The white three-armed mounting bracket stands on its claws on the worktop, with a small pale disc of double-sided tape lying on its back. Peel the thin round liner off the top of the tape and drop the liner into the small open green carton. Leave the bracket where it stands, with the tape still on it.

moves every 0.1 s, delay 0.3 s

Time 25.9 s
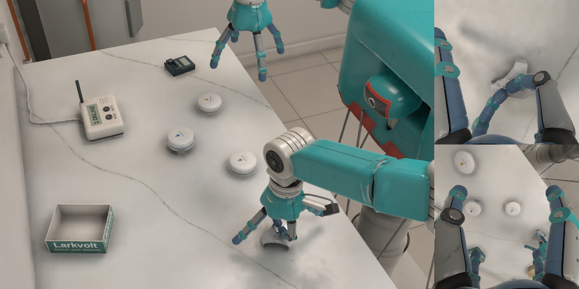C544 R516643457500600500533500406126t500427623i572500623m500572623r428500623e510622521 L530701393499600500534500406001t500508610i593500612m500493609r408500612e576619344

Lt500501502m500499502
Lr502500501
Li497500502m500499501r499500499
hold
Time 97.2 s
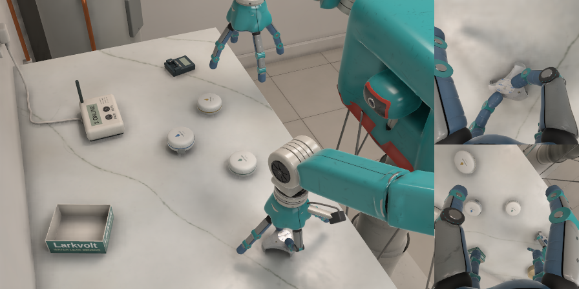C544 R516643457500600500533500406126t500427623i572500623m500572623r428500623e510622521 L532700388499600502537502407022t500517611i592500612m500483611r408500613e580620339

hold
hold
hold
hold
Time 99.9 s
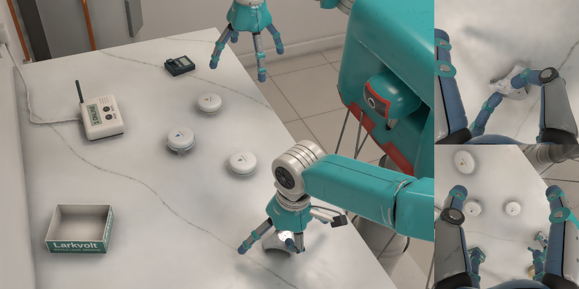C544 R516643457500600500533500406126t500427623i572500623m500572623r428500623e510622521 L532700388497600507537508407022t500517611i590500614m500482611r410500614e582621337

L501499500502500501500
L501499500502500501500
hold
hold
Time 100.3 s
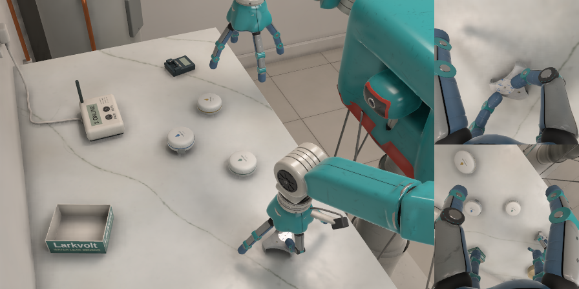C544 R516643457500600500533500406126t500427623i572500623m500572623r428500623e510622521 L532700388496599510536511408022t500517611i590500614m500482611r410500614e584622336

Lt500498499m500507496
Lt500495498i496500503m500510494r505500503
Li494500504m500511494r506500504
L500499500499500500500
L500499500498500499500i494500504r506500503
L500499501497500499500i494500503m500511493r506500503
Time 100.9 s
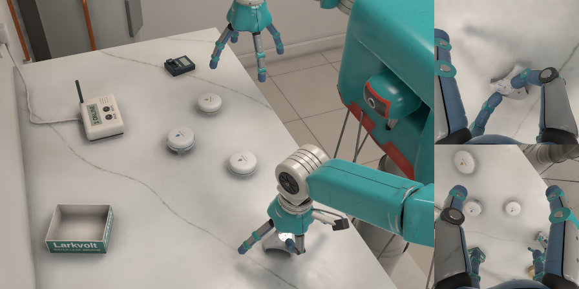C544 R516643457500600500533500406126t500427623i572500623m500572623r428500623e510622521 L532700388495599512536513408022t500517611i589500614m500482611r411500614e584622335

Li495500503r506500503
hold
Li496500502r504500502
hold
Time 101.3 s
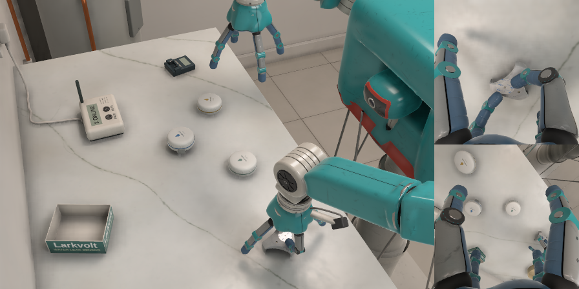C544 R516643457500600500533500406126t500427623i572500623m500572623r428500623e510622521 L532700388496600509536510407021t500517611i582500619m500482611r418500618e583622336

Li498500501r503500502
hold
Li499500500
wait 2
L501499500498500499500t500496498i499500500m500509495
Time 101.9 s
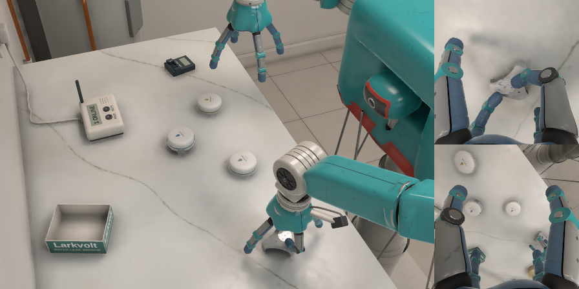C544 R516643457500600500533500406126t500427623i572500623m500572623r428500623e510622521 L532700388496600509536509407021t500517611i576500622m500482611r424500622e583621336

L501498500496500498500m500508495
L499498501496500498500t500497499i501500500m500507496r499500499
L497497501496500499500i503500499m500506496r497500498
L496498500t500497498i505500498r495500498
L497499500499500500500i505500498m500505497r495500497
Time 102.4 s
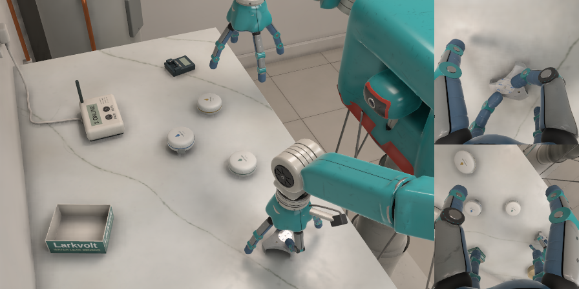C544 R516643457500600500533500406126t500427623i572500623m500572623r428500623e510622521 L532700388498600505537505407021t500517612i575500622m500483611r425500622e582621337

L499499500i505500497m500504498r495500498
L500499501t500498499i503500498m500503499r498500499
L500499501t500499500i499500500m500501500r501500500
L500499500t500501501i497500502m500499500r503500501
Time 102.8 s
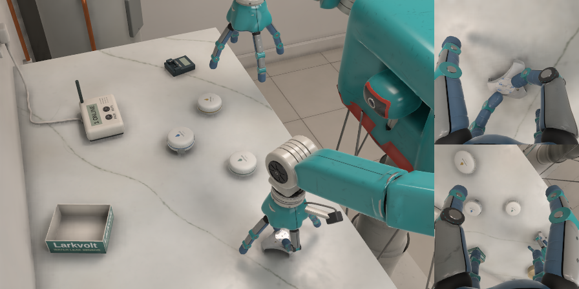C544 R516643457500600500533500406126t500427623i572500623m500572623r428500623e510622521 L530700388499600502537502407021t500518612i580500620m500483610r420500620e580621339

Lt500503500i497500502m500498499r502500501
hold
Lm500499500
hold
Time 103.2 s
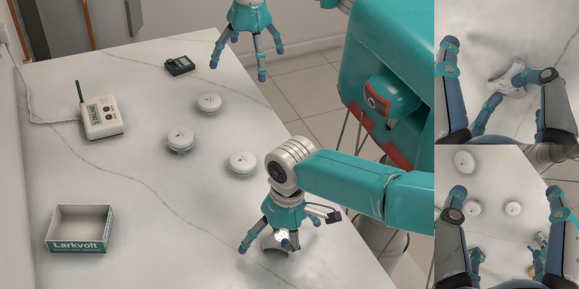C544 R516643457500600500533500406126t500427623i572500623m500572623r428500623e510622521 L530700388499600502537502407022t500518612i580500620m500483611r421500620e580621339

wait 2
L501497501501500500500
L501495502502500501500t500497500i518500488m500502501r483500488
L501495502503500501500t500497498i516500489m500503499r485500490
L501496502503500501500t500496498i510500493r491500494
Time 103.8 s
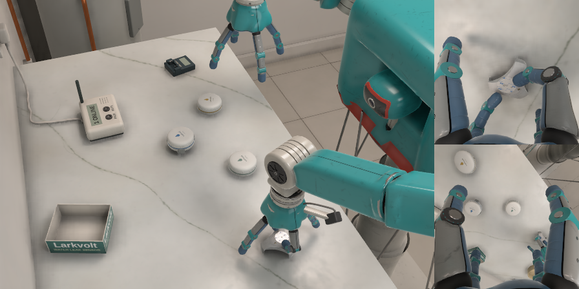C544 R516643457500600500533500406126t500427623i572500623m500572623r428500623e510622521 L530700388499600502537502407026t500520612i579500621m500481611r420500620e580621339

L501497502t500499500i507500495m500501500r494500495
L500498503t500498499i502500499m500502499r499500499
Lt500498501i504500497m500502501r496500497
Lt500499500i501500499m500502500r499500499
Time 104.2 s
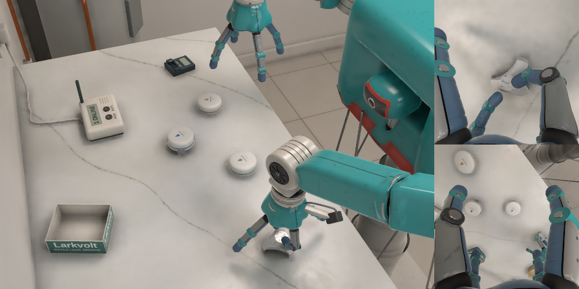C544 R516643457500600500533500406126t500427623i572500623m500572623r428500623e510622521 L530699389498600506537506407021t500517610i592500612m500483610r407500612e581621338

Lt500499499i498500502m500502499r502500502
Lt500499500i500500499m500501500r500500499
Lm500500501
L501499500t500499500i500500499m500502500r499500499
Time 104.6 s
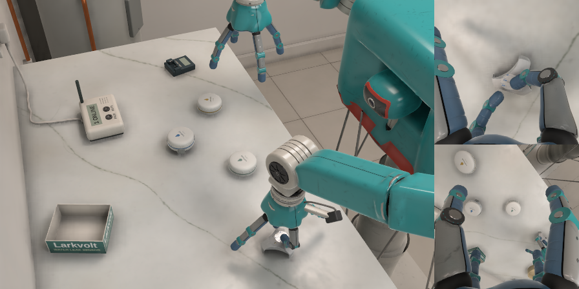C544 R516643457500600500533500406126t500427623i572500623m500572623r428500623e510622521 L530699389498600506537507407017t500515611i595500609m500485611r405500609e581621338

L502501500i499500500r501500500
L502502500t500500501i503500497m500500501r497500497
L501501500t500500501i506500495m500499501
L501501500r494500495
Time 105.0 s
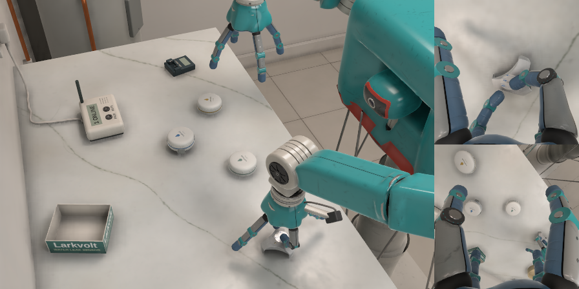C544 R516643457500600500533500406126t500427623i572500623m500572623r428500623e510622521 L530699389498600506537507407015t500514610i593500612m500486611r407500611e581621338

L501501500
L500501501i502500498r497500497
L500500503
L500500504t500502502r499500499
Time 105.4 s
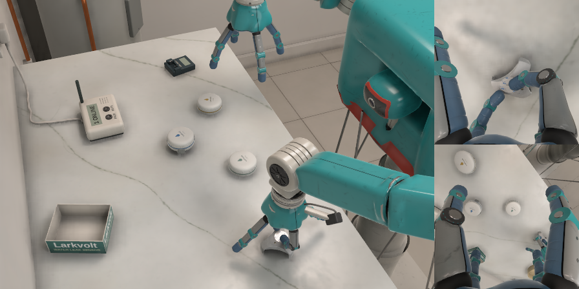C544 R516643457500600500533500406126t500427623i572500623m500572623r428500623e510622521 L530700389498600506537507407014t500513610i595500609m500486611r406500611e581622338

L500500505t500502503r498500498
L499500505i502500498r498500498
L499500506t500503503r497500497
L500500505t500503503
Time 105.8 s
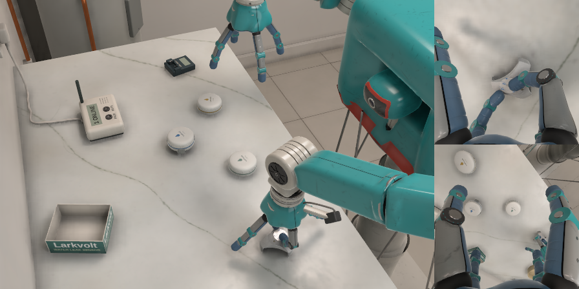C544 R516643457500600500533500406126t500427623i572500623m500572623r428500623e510622521 L530700390498600506537506407014t500513610i595500610m500486611r406500611e580622339

L500501504r497500497
Lt500503503
Lr497500497
hold
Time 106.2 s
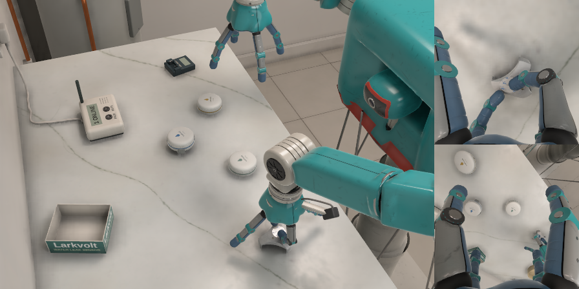C544 R516643457500600500533500406126t500427623i572500623m500572623r428500623e510622521 L529700392498600506537506407014t500514610i595500610m500486611r407500611e579622340

Lt500503504
L501501501
L501501501499500500500
L501502500498500499500t500499502i502500498m500503500r497500497
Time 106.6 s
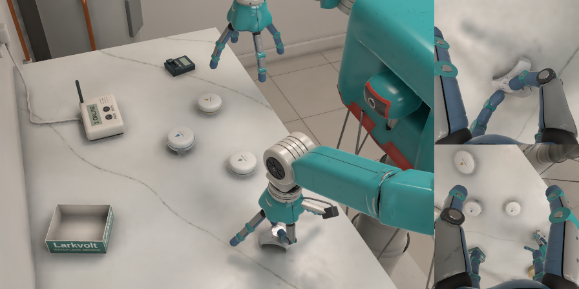C544 R516643457500600500533500406126t500427623i572500623m500572623r428500623e510622521 L529700392498600506537506407014t500514610i595500610m500486611r407500611e578622340

L501502500t500499500i501500499m500503499r498500498
Li499500500r499500499
L501501500t500499500m500503498r499500499
Lr499500499
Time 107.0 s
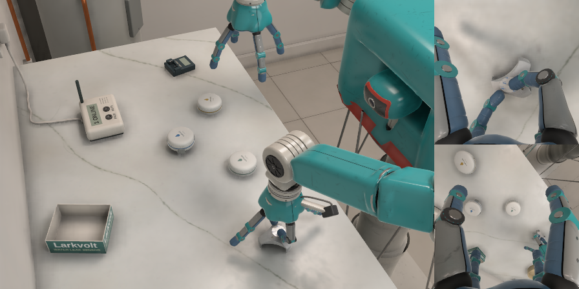C544 R516643457500600500533500406126t500427623i572500623m500572623r428500623e510622521 L529700392498600504537504407012t500512611i595500610m500487611r407500611e578622341

Lt500500501i501500499r499500499
L502500499
Lt500501501
hold
hold
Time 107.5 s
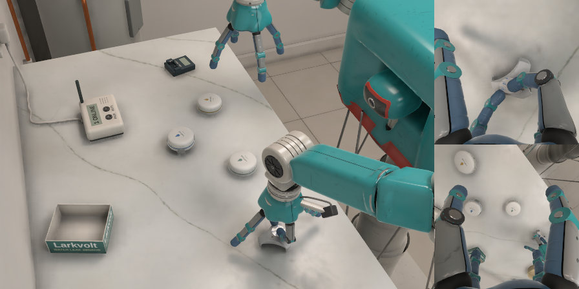C544 R516643457500600500533500406126t500427623i572500623m500572623r428500623e510622521 L529701392498600504537504407010t500511609i591500613m500488611r409500613e578622341

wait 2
L501500500501500501500
hold
L501500499502500501500
hold
L501499500502499500500
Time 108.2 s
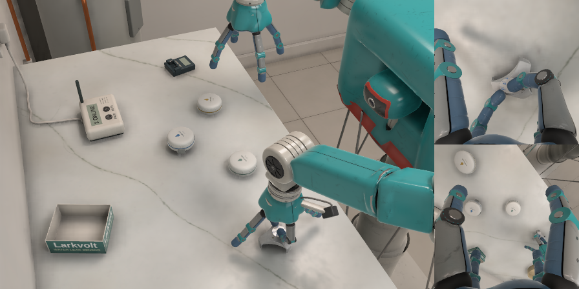C544 R516643457500600500533500406126t500427623i572500623m500572623r428500623e510622521 L529701392498600504536505407009t500511609i590500614m500488611r410500614e578622341

L501499500502500500500
L501500500502500501500
L501499500502500501500
L501499500502500501500
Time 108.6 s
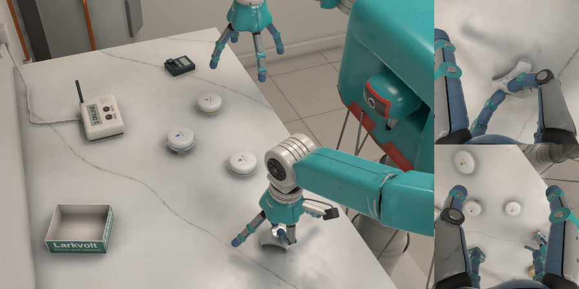C544 R516643457500600500533500406126t500427623i572500623m500572623r428500623e510622521 L529701392497600507537507407009t500511609i590500614m500488611r410500614e579622340

L501499500502500501500
L501499500502500501500
L501499500502500501500
hold
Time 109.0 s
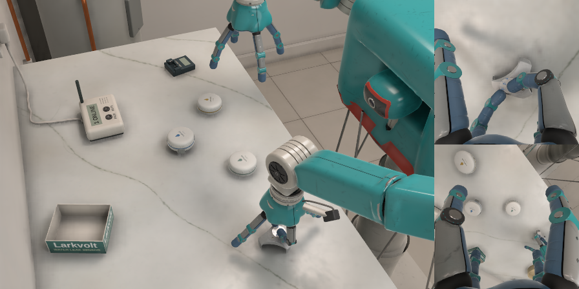C544 R516643457500600500533500406126t500427623i572500623m500572623r428500623e510622521 L529701392496599509536510407008t500510609i590500614m500489610r410500614e580623339

hold
L501500500498500499500
L501499500495500497500e492494510
L501499501493500497500
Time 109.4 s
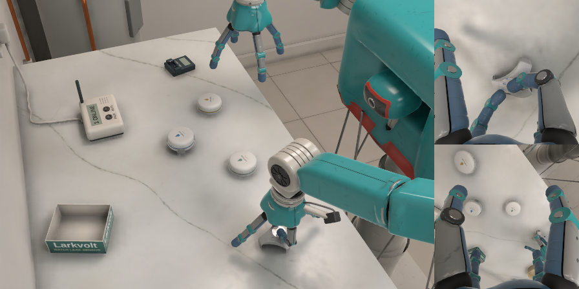C544 R516643457500600500533500406126t500427623i572500623m500572623r428500623e510622521 L529700392495599512536513408008t500510609i590500614m500489611r410500614e581623338

L500498501493499497500
L501498500493500497500
L501498499494500498500i504500497r497500497
L501498498496500499500t500501501m500499500
